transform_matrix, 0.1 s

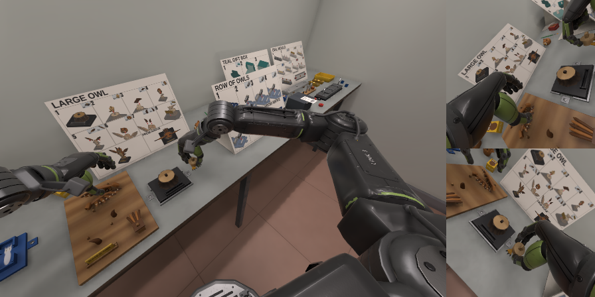R 487 -73 100, 0 0 -100, 79 61 0, 25, tips 15 25 124, 24 64 125, 6 66 125, -10 43 56, -22 41 51. L 483 178 131, 24 -9 -97, -91 33 -25, 61, tips 15 -9 124, 21 -85 125, 4 -85 125, -12 -86 121, -27 -84 111. Base. Camera 100 -30 505, 68 -27 -68, -37 -93 0
right matrix: -0.612 0.791 -0.004 0.487 0.791 0.612 0.005 -0.073 0.006 0.000 -1.000 0.100; gripper: 0.025; thumb: 0.015 0.025 0.124; index: 0.024 0.064 0.125; middle: 0.006 0.066 0.125; ring: -0.010 0.043 0.056; little: -0.022 0.041 0.051
left matrix: -0.346 -0.908 0.236 0.483 -0.938 0.335 -0.086 0.178 -0.001 -0.251 -0.968 0.131; gripper: 0.061; thumb: 0.015 -0.009 0.124; index: 0.021 -0.085 0.125; middle: 0.004 -0.085 0.125; ring: -0.012 -0.086 0.121; little: -0.027 -0.084 0.111
base: 0.000 0.000 0.000

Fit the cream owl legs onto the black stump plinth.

right matrix: -0.591 0.806 0.003 0.494 0.806 0.591 0.010 -0.025 0.006 0.009 -1.000 0.103; gripper: 0.010; thumb: 0.016 0.036 0.122; index: 0.023 0.059 0.124; middle: 0.006 0.061 0.124; ring: -0.011 0.042 0.056; little: -0.021 0.041 0.051
left matrix: -0.382 -0.887 0.260 0.481 -0.924 0.366 -0.108 0.201 0.001 -0.281 -0.960 0.116; gripper: 0.053; thumb: 0.015 -0.013 0.124; index: 0.021 -0.080 0.125; middle: 0.004 -0.080 0.125; ring: -0.012 -0.081 0.122; little: -0.028 -0.086 0.109
